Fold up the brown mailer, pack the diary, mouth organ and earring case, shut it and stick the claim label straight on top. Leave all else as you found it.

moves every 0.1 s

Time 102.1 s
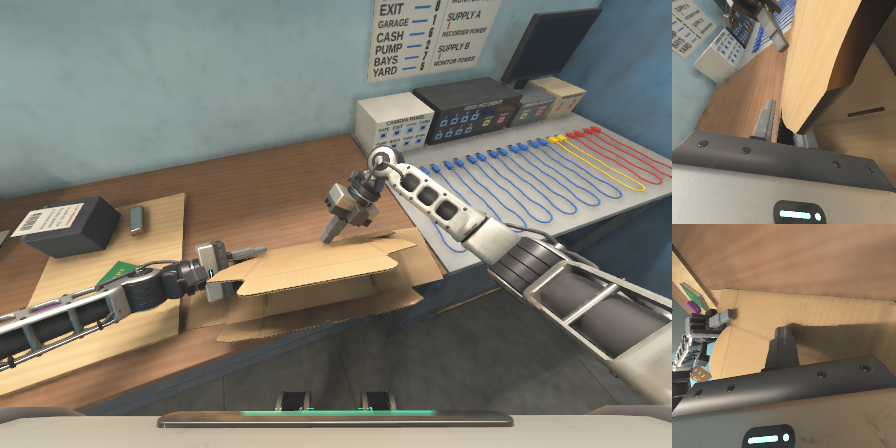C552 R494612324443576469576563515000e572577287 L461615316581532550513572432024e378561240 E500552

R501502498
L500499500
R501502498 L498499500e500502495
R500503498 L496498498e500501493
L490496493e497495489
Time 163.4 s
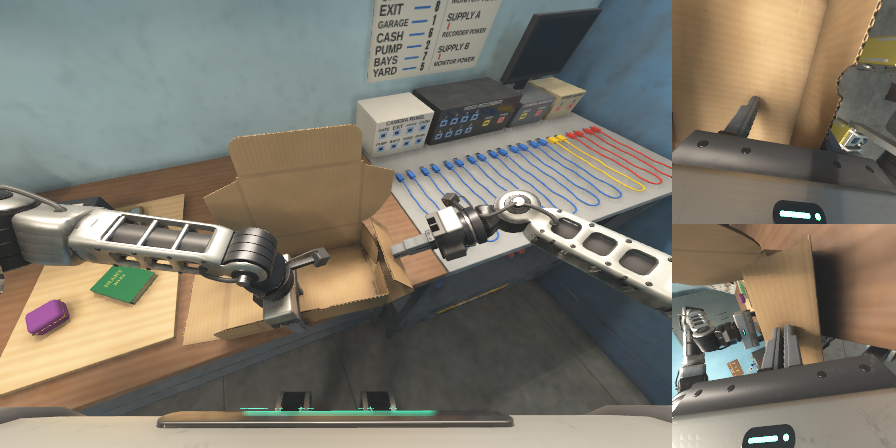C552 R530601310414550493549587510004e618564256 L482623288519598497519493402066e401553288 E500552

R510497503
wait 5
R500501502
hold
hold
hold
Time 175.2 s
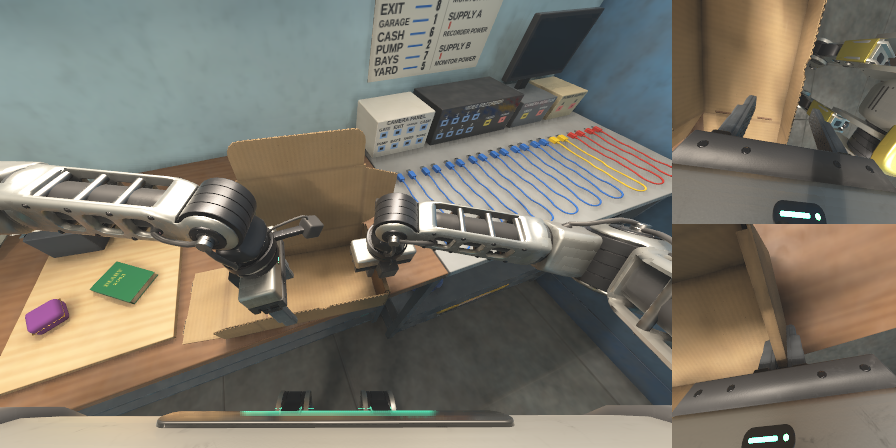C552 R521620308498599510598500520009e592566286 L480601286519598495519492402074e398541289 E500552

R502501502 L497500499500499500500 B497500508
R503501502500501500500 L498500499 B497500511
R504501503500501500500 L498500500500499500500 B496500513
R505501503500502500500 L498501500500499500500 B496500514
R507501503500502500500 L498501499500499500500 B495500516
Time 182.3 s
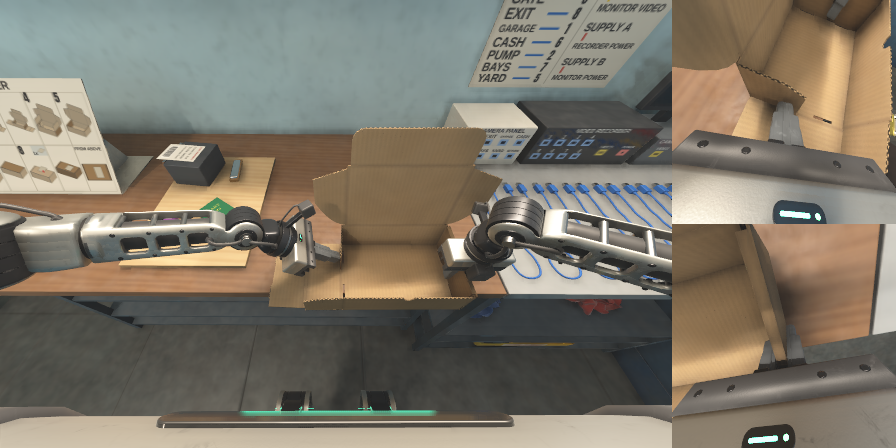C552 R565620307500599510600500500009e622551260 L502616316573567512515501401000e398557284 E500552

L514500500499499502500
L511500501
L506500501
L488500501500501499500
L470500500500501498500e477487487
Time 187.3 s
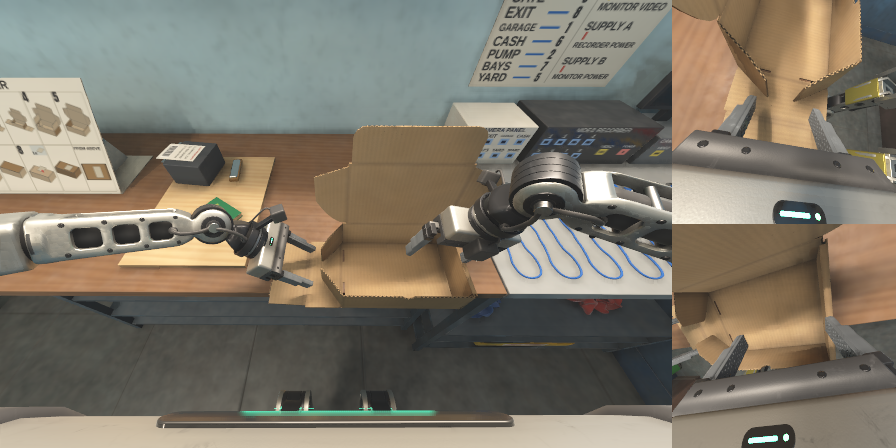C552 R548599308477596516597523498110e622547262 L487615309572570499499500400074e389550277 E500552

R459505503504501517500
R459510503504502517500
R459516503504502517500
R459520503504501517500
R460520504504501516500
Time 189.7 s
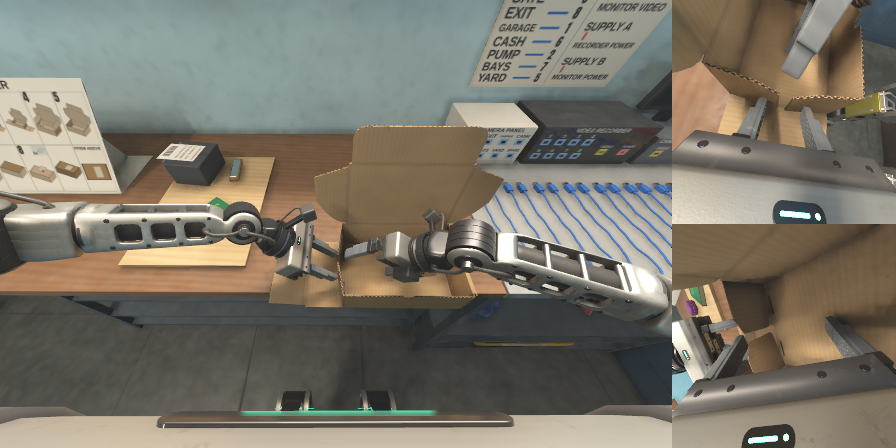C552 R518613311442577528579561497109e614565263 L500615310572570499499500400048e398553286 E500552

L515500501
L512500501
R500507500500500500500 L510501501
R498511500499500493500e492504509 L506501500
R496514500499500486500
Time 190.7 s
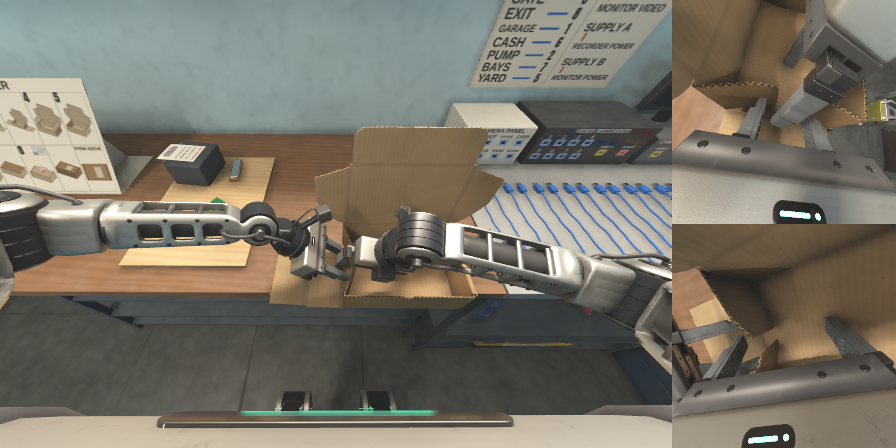C552 R515618311473592527596529497109e598572277 L507616310572570499499501400048e403554289 E500552

R502511500499500498500 L491500501
L485500500
L482500501
L488500501
L496501501
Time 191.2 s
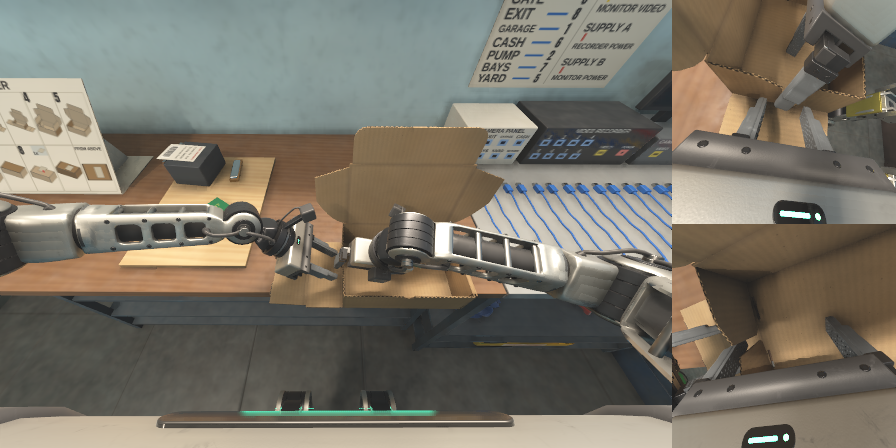C552 R515619311479594527597523497109e597572278 L500615310572569500499501400048e397553285 E500552

hold
hold
L486498498494494499487
L472494496489489498475
L468493495488487497500e475489477
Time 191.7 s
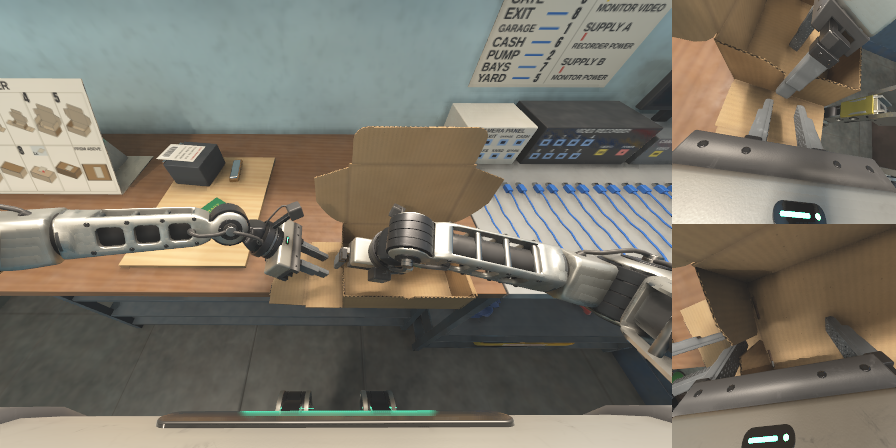C552 R515619311479594527597523497109e597572278 L495615310573569500505495400031e392551280 E500552

L471494495488487497495
L476496494488487498500
L480498493488488498497
L484500492488488497500
L487500492488487497497
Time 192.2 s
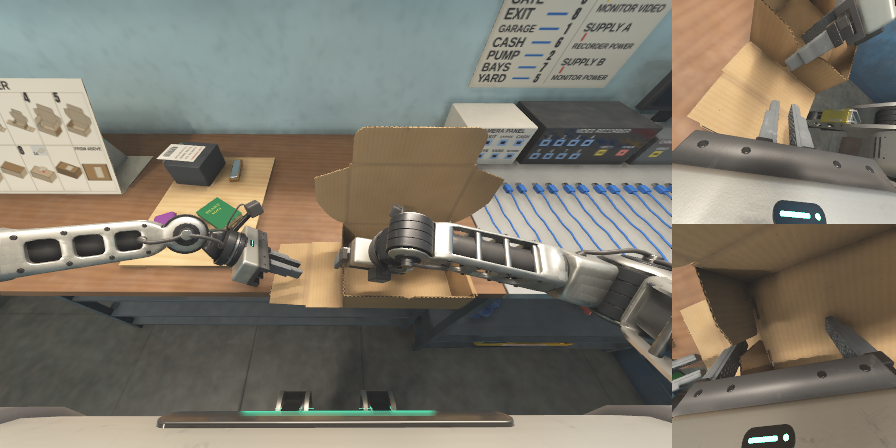C552 R515619311479594527597523497109e597572278 L480612305576565503530469410015e382547269 E500552

L487500492488487498500
L487501492488488498500
L487501492488488497500
L487500492488487497496
L487500493488487497500
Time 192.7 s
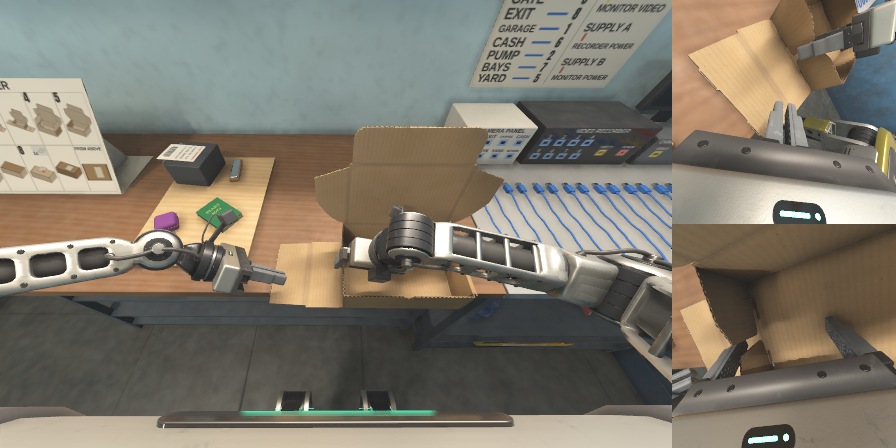C552 R515619311479594527597523497109e597572278 L473612301578562507547450427005e377545260 E500552

L487501492488488498500
L487501492488488498500
L487501492488487497495
L486501492488487497500
L487502493488488498500
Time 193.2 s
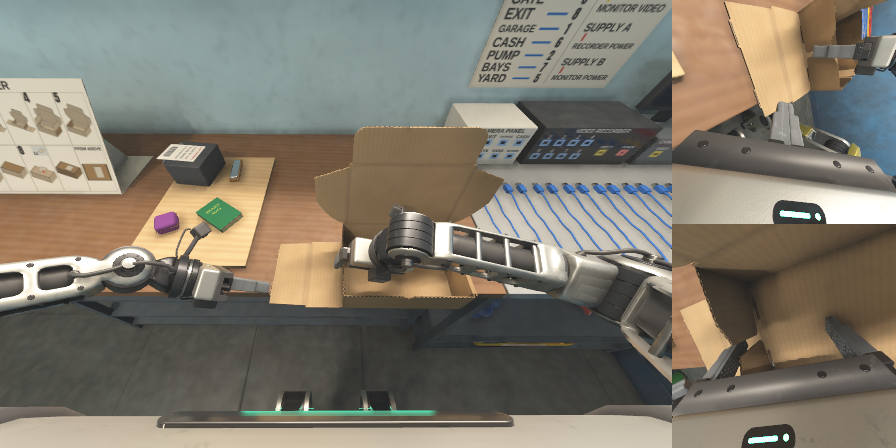C552 R515619311479594527597523497109e597572278 L465612295579560513559432457000e374541250 E500552

L488507494488488498500
L490513495488487497500
L491519496488487497500
L493523497489488498500
L498527498490490498500
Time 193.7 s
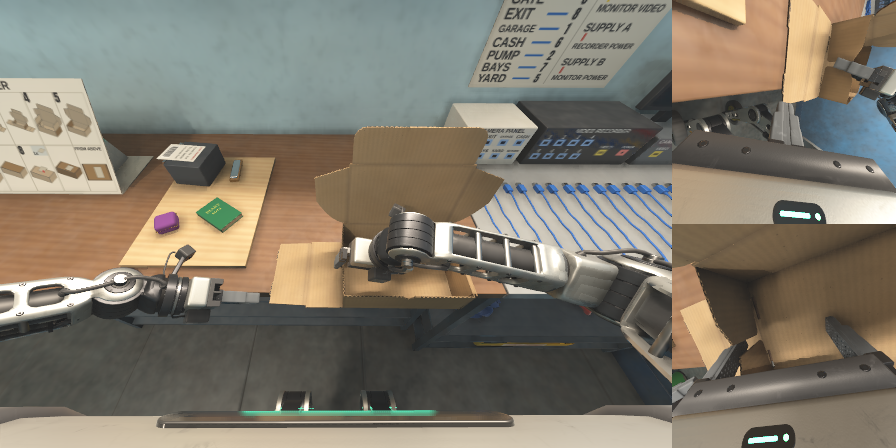C552 R515619311479594527597523497109e597572278 L460619293578560518562423485000e373542247 E500552

L503529499492492498500
L510519501496495499500
L516506500
L518500500
L517497501500500501500
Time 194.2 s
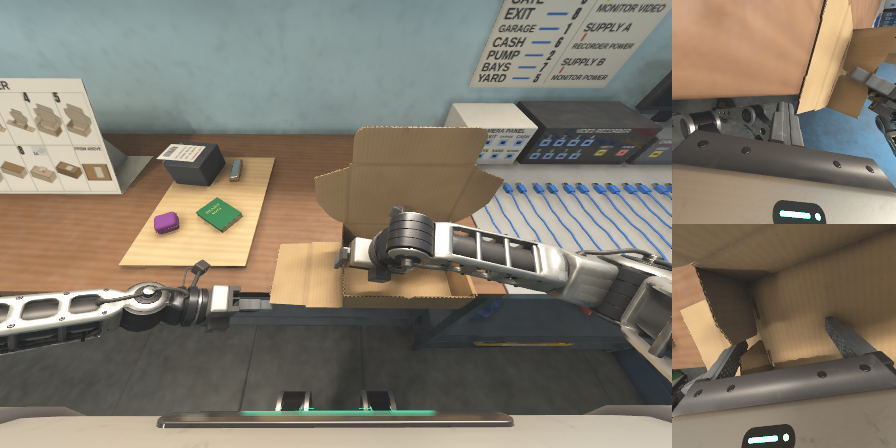C552 R515619311479594527597523497109e597572278 L465628292578560520561421499000e376548252 E500552

L512491501
L506485501
L503484500
L503485500
L504482501498502499500
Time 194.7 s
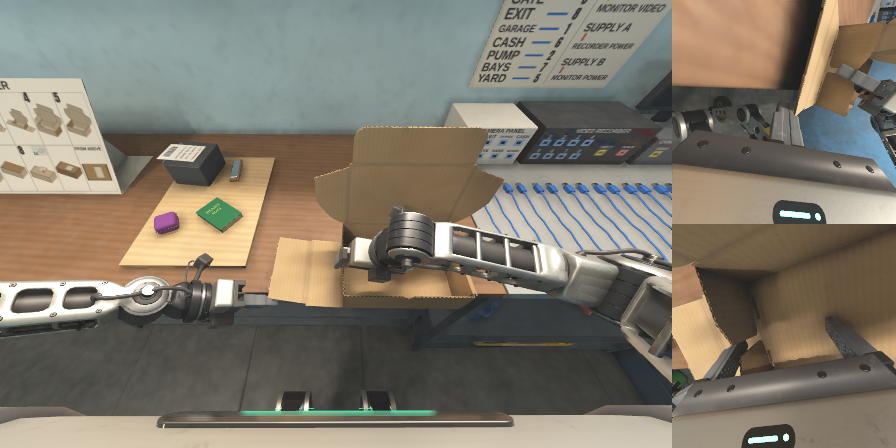C552 R515619311479594527597523497109e597572278 L469621292577560520562421499000e376542257 E500552

L506477502497503498500
L509475506497503498500
L512475511497504498514
L514478516497504497510
L514483518497504497508e507496517
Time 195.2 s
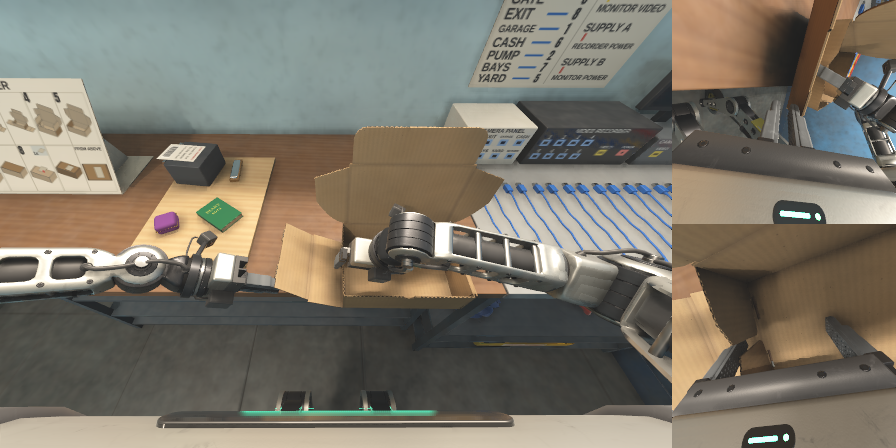C552 R515619311479594527597523497109e597572278 L474608296581558512559419499010e377536262 E500552

L515487519498504498500
L516488520498503498523
L516492517498502497500
L515494515498502497500
L509497509
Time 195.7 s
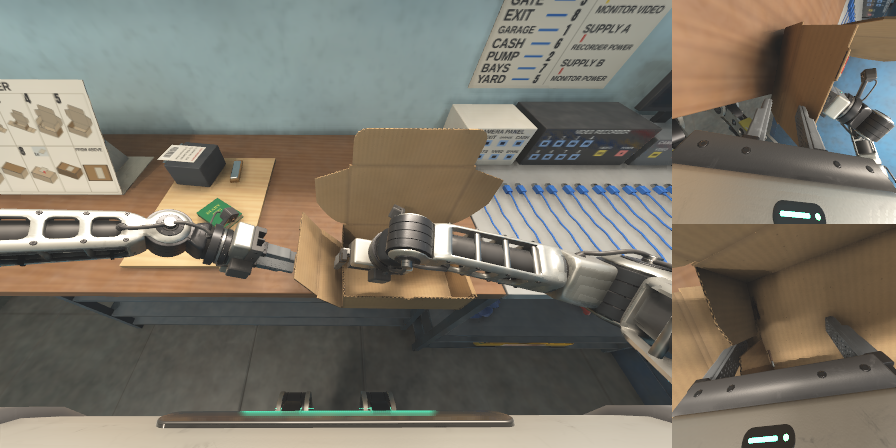C552 R515620311479594527597523497109e597572278 L481603304583555505555416499034e382537272 E500552

L503499504500500500500
hold
hold
R503504500500500509500 L499503502501498500513
R504500500500500517500 L498505504502497500526
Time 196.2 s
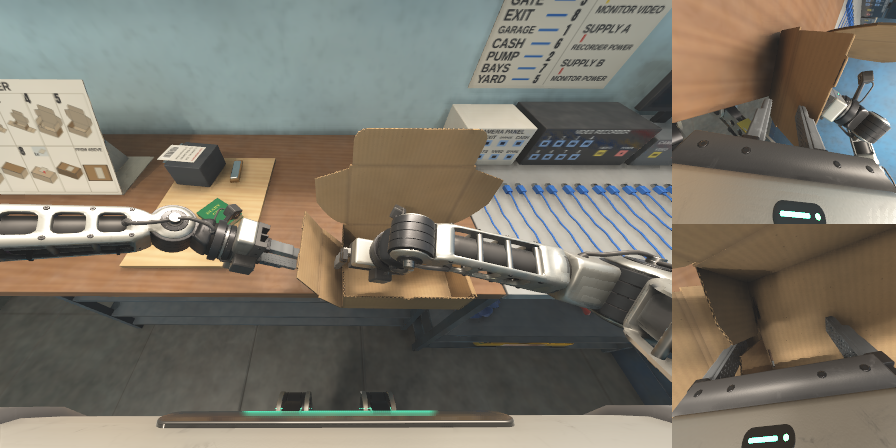C552 R515619311475593527596527497109e599572276 L482603306584554506555416499045e382537272 E500552

R505499500500500520500 L499505504502497499500
R505499500500500520500 L500505504501497498500
R505499500500500520500 L503502503
R505499500499501519489 L506499501500500500500
R505504500499501512500 L509497501
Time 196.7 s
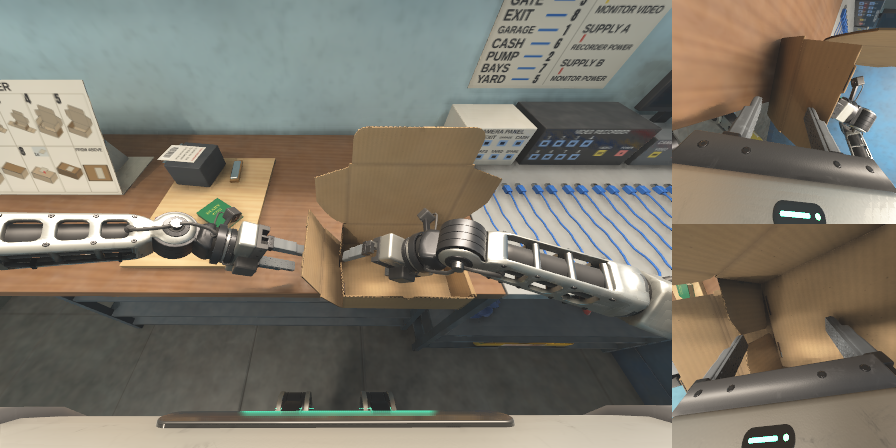C552 R517615311448580528583555498109e613567264 L483604308584553510553415499060e382539272 E500552

R503508500500500504485 L510496501
R504510500 L510496500
R504509500500500501489 L511496500
R506510500 L511497500
R506509500499500501488 L512497500
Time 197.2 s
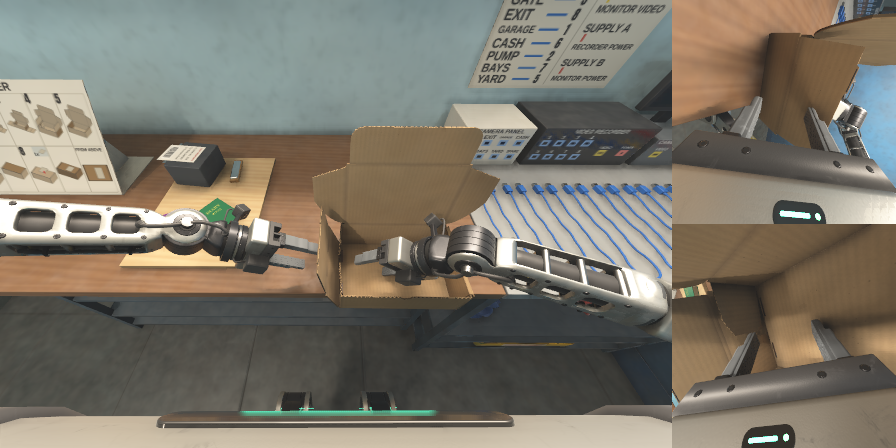C552 R520617311443577528580560498073e614566261 L489602307584553510553415499060e385537277 E500552

R508510500499500500500 L512498500
R507509500500500500489 L513499501
R509510500 L513500501
R507509500499500499489 L513500501
R509510500 L513501500
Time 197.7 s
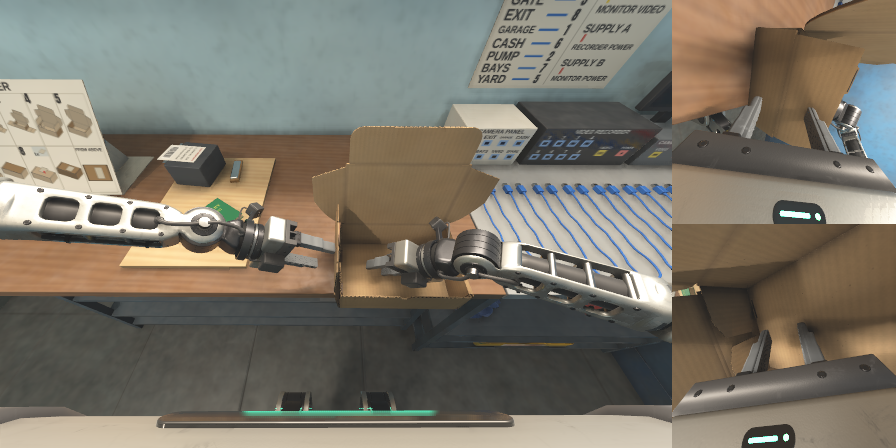C552 R523619310442577528579561497037e616564259 L496601307584553510553415499060e390535283 E500552

R508509500500500499489 L512502500
R510510500 L513504500
R508509500500500499489 L515505500500500501506
R510510500499500498500 L515508500500500503500
R508509500 L512509500500500505500
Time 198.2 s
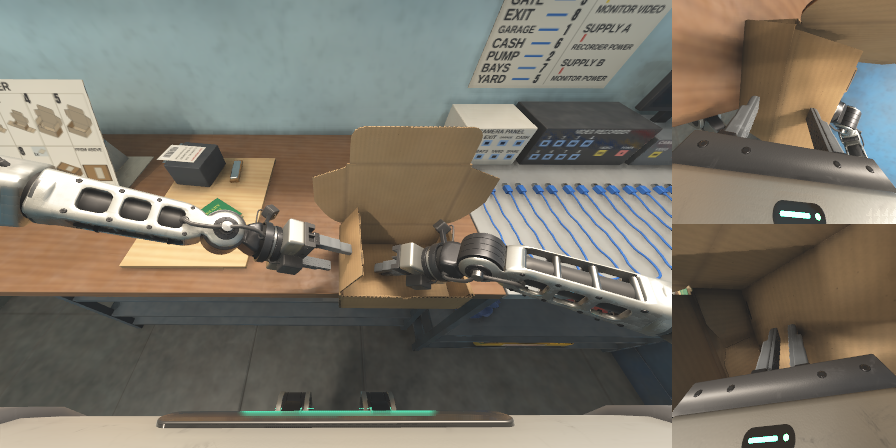C552 R526621310442576528579561498013e617563258 L503603307584554510554416499067e399533291 E500552

L506507501500500504500
hold
hold
hold
hold
hold
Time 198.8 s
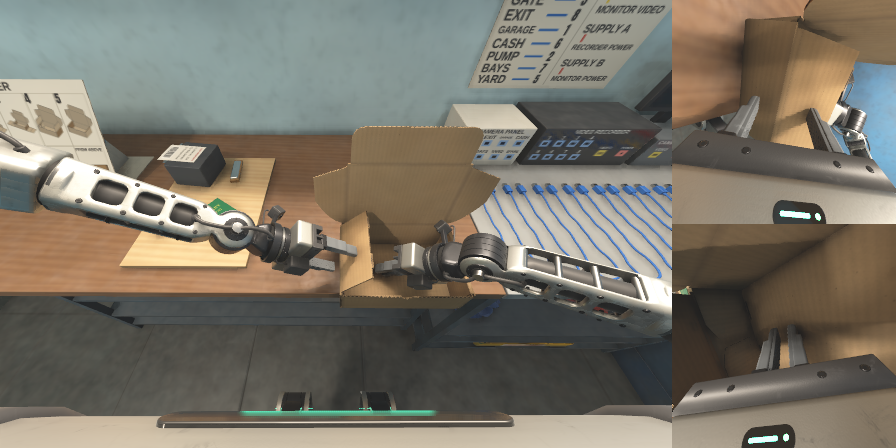C552 R526621311441576528579562498013e618563257 L505604307582556510557418499067e402530294 E500552

L504502501500500508505
L507503501500500515500
L508502502500500517494
L507503502500500517490
L505505501500500517500e557461503
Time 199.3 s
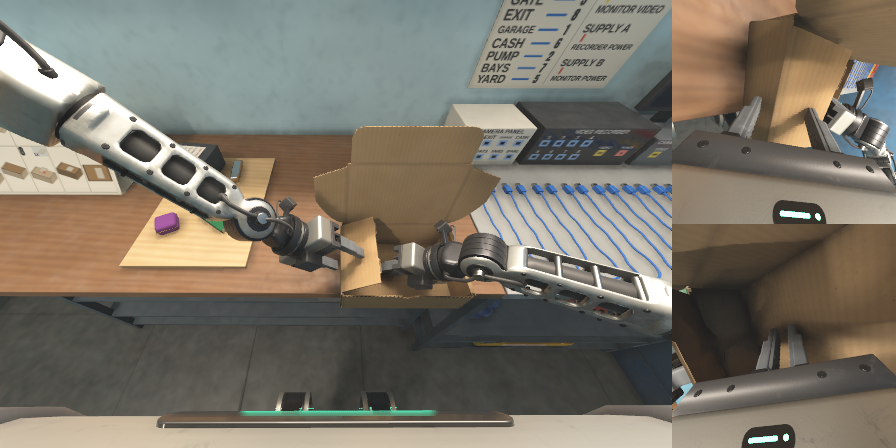C552 R526621311442576528579561498013e618563258 L507605308567573510574432499062e426508302 E500552

Re501499502 L505505501500499516496e548472498
L504505501500500514500e541479497
L503506501500500513500e536485496
L503506501500500512497e533489495
L503506500500500512500e531491494
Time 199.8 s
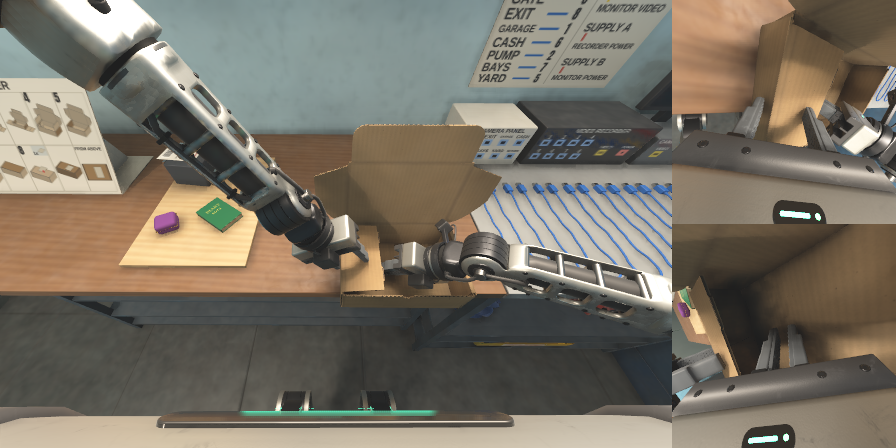C552 R526621311442576528579561498013e618562258 L509607308546588510589454499055e447496301 E500552

L502507500500500511496e529494494
L501508500500500512500e529495494
L501509500500500512500e528498494
L500510500500500512493e520504497
L499510500500500512500e509509502
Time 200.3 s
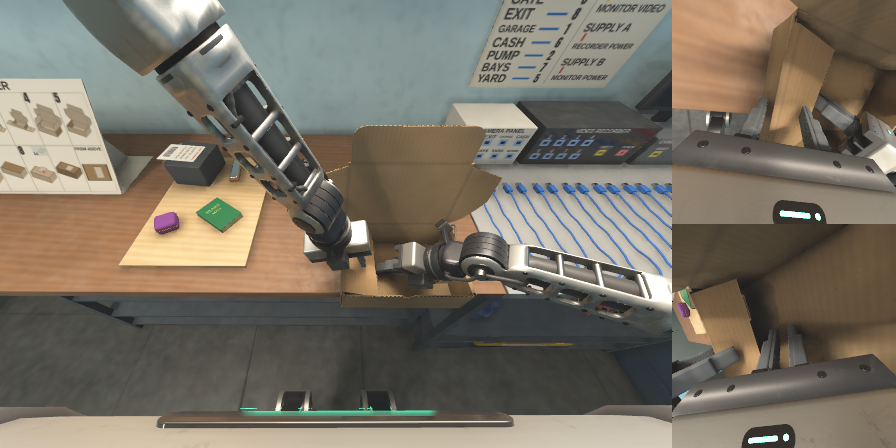C552 R526621311442576528579561498013e618562258 L508610308524596511597475499044e462494297 E500552

L500510500499500511492e501515507
L498510501499500511500e499517509
L498510501500500510490e502516507
R504508499 L496508501500500509500e504513505
L498506500500500507490e502510504
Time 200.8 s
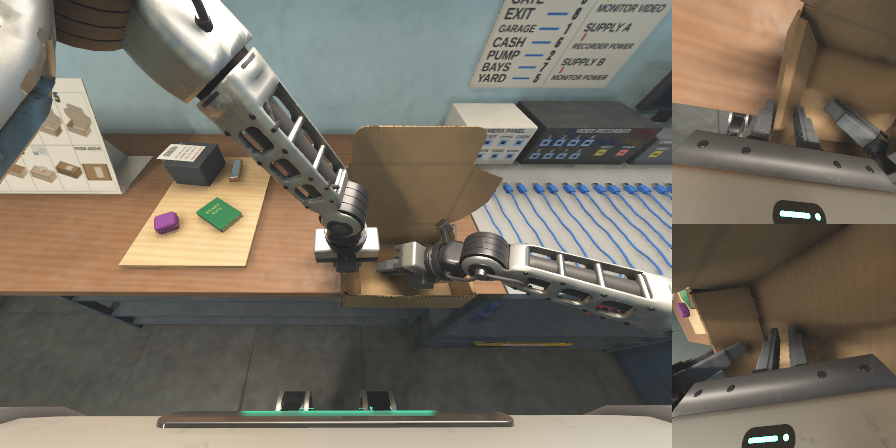C552 R527621311442576528579561498013e618562258 L507614308506599511600494499028e462501300 E500552

L496503500500500504491e497507503
L497501500500500502490e493505503
L494500500500500501490e491503503
L493499500500500501490e490502503
L495499500500500502491e492504503
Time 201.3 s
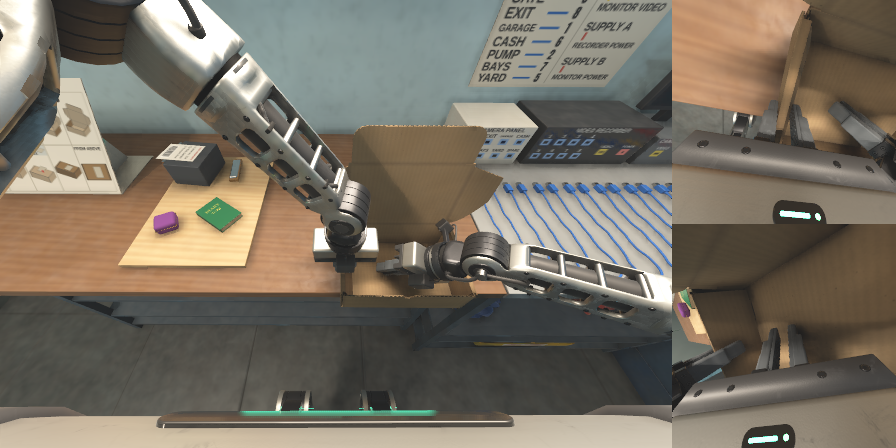C552 R526620310442576528579561498013e618562258 L505614308502599510600498499017e459503302 E500552

L496500500500500502491e495503503
L497500500500500502492e499502501
L497501500500500502493
L498501500500500502494
L498501500500500502494
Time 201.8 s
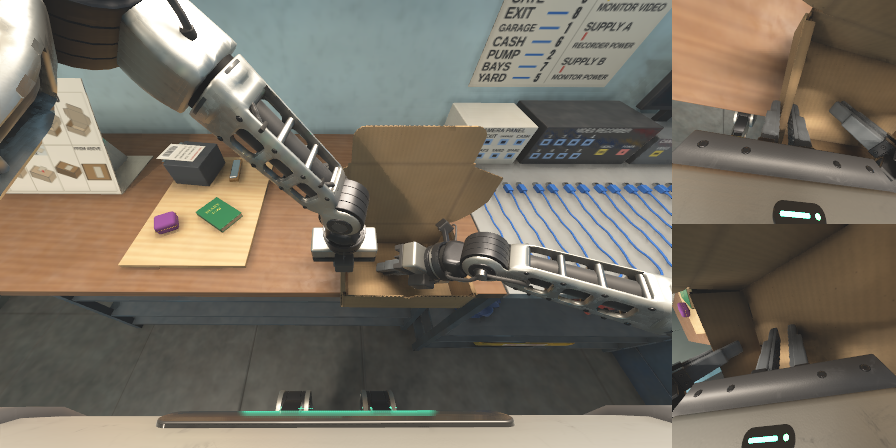C552 R527621310442576528579561498013e618562258 L505613308502599510600498499012e457503302 E500552

L498501500500500502494
L498501500500500502495
L499501500500500502495
L499501500500500501495
L499500500
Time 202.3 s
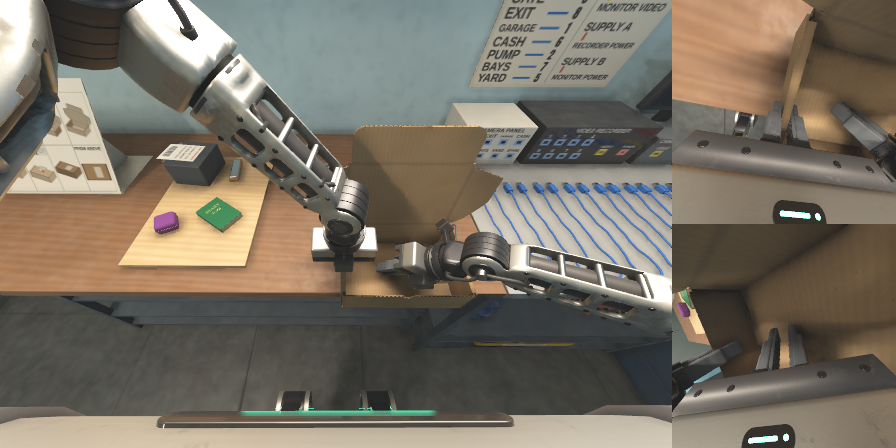C552 R527621310442576528579561498013e618562258 L504613308501599510600499499009e457503302 E500552

L499498500e496503502
Le492505503
L500497500e492504503
L500496500e495502501
hold
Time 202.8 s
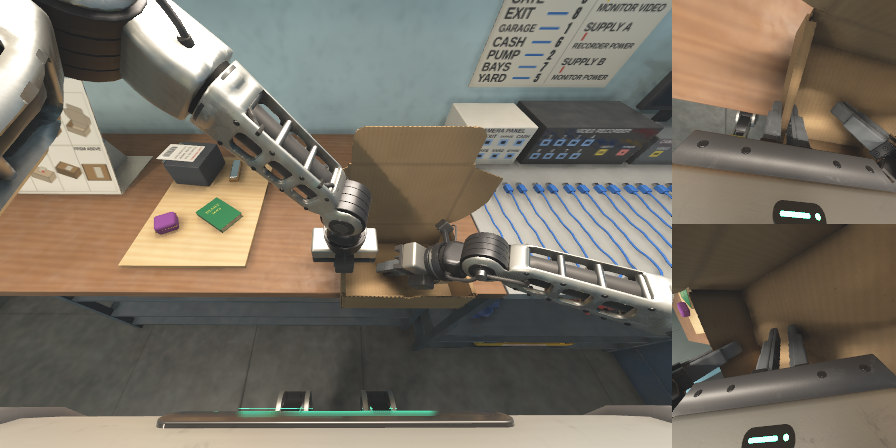C552 R526620310441576528579562498013e618561258 L504613307500599510600500499009e455506303 E500552

hold
hold
R508491498499500498506 L500500500e497502502
R513474496499500498512 L499503500e495507503
R515464496 L499505501e494510503
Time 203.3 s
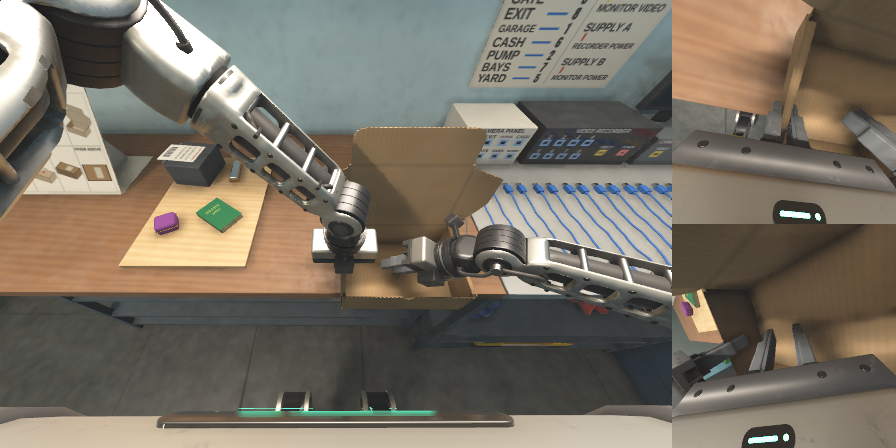C552 R530613309443577528580560497025e620557257 L504613307500599510600500499009e454507304 E500552

R516462496500500500505 L499508501e496512504
R520464495 L499510500e497514504
R523468495 L499513500e498515504
R529476493 Le500513503
R532483492500500500500
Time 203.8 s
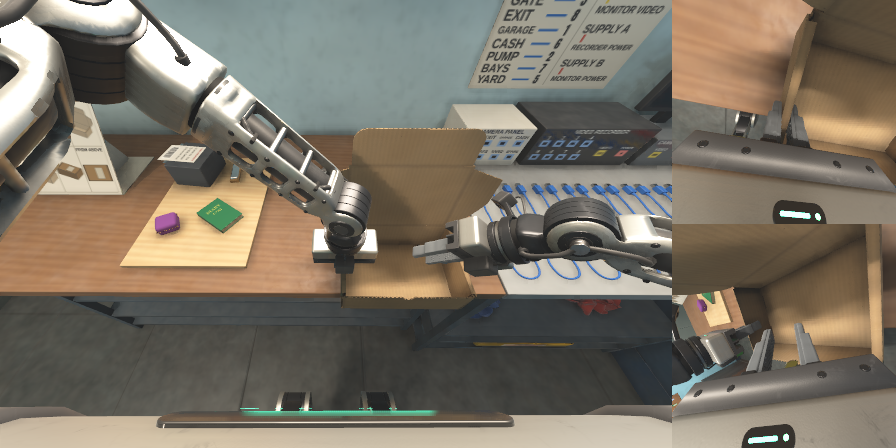C552 R544597306443577528580560497030e628540247 L504614308500599510600500499009e451511306 E500552

R521492495
R507498500
hold
hold
R516494497 L499510500
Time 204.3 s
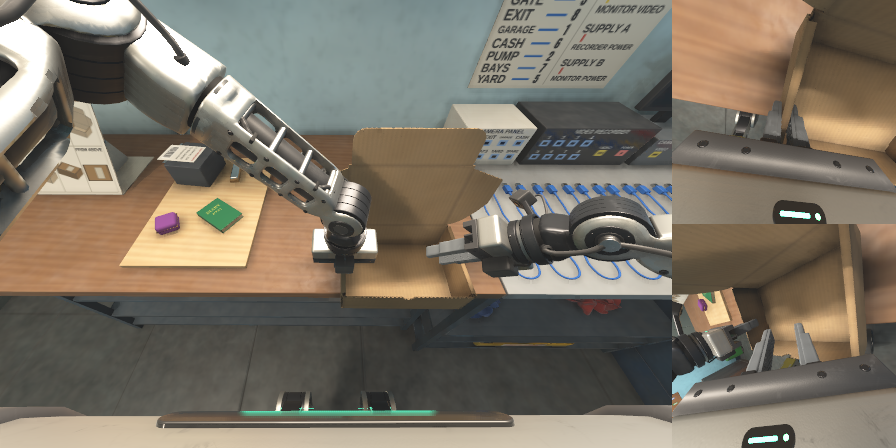C552 R548595304442577528580560497030e630535242 L504614308500599510600500499009e451511306 E500552

R532489492 L499506500
R538486490 L499503501
R538486491 L499500501
R538486491 L495498505
R537486490e493480472 L490498511
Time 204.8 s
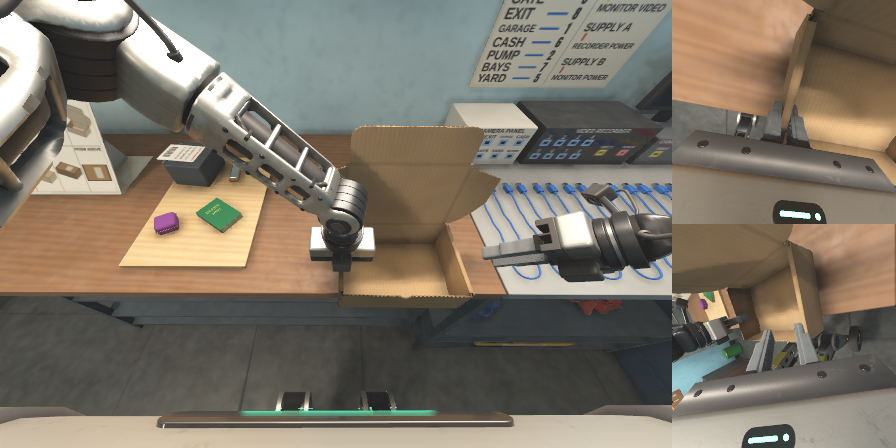C552 R567587299443577528580560497030e629516225 L503613308500599510600500499009e450510305 E500552

R536486490 L484499518e477507502
R533487491 L478500522e469511502
R520493494 L474500526e465513501
R507499498 L473499528e467512499
R501501500 L473499529e471510497
